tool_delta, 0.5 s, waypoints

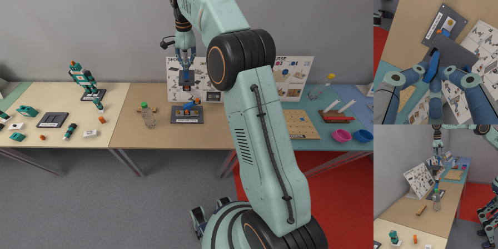R -3 383 595, 5 100 -1, 0 1 100, 7, tips 0 -19 151, 6 4 146, -7 3 146. Base. Camera 780, 0 82 58, 100 0 0

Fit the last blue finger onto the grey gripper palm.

R498502505506503500493t500522490i491485491m509485490 B500500500
